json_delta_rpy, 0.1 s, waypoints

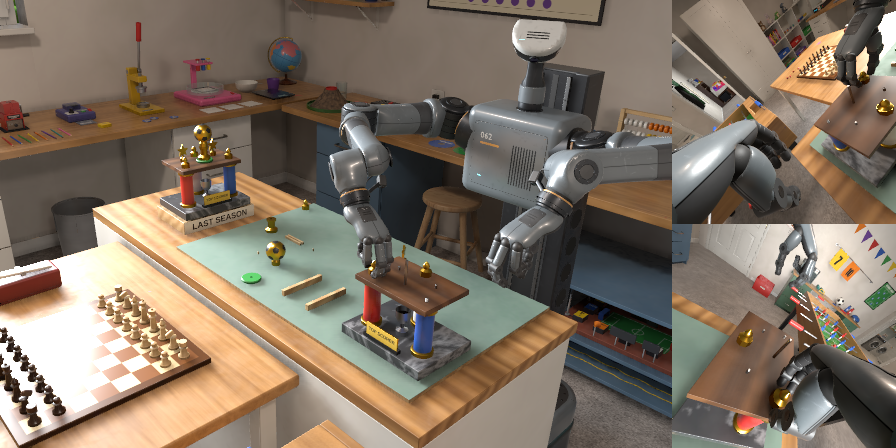R 644 25 175, 1 2 -100, 28 96 2, 30, tips 17 23 123, 26 70 124, 6 70 125, -13 40 66. L 580 312 252, 0 0 -100, -97 26 0, 35, tips 17 -21 123, 26 -72 124, 6 -72 124, -13 -40 66. Base. Camera 1521 832 799, -63 -67 -40, -73 68 2

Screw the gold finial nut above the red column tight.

{"right": {"position": {"x": 0.5, "y": 0.2, "z": -1.1}, "rotation": {"roll": 0.0, "pitch": 0.6, "yaw": 13.8}, "grip": 0.31, "thumb": {"thumb_x": -0.1, "thumb_y": 0.0, "thumb_z": -0.1}, "index": {"index_x": -0.2, "index_y": -0.8, "index_z": 0.7}, "middle": {"middle_x": 0.0, "middle_y": 0.0, "middle_z": -0.9}, "ring": {"ring_x": 0.0, "ring_y": 0.0, "ring_z": 0.3}}, "left": {"position": {"x": 0.3, "y": 0.5, "z": 0.3}, "thumb": {"thumb_x": 0.2, "thumb_y": -0.3, "thumb_z": 0.0}, "index": {"index_x": 0.3, "index_y": -0.2, "index_z": 0.8}, "middle": {"middle_x": 0.0, "middle_y": -0.7, "middle_z": 0.0}, "ring": {"ring_x": -0.2, "ring_y": -0.2, "ring_z": -1.0}}, "base": {"forward": -0.1, "left": 0.0, "turn_left": 0.0}}
